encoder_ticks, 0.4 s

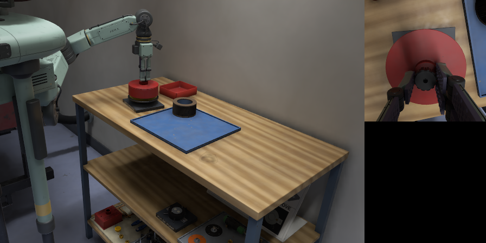R joints -43 105 71 82 -103 -110 166, 768 3 143, 0 0 -100, -50 -86 0, 30. Torso joints 616. Base. Camera -409 -930 607, 78 47 -41, 54 -84 5
1561,3240,2857,2980,880,795,3942,30,616,0,0,2048

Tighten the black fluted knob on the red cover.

1561,3241,2859,2980,879,796,3892,45,616,0,0,2048
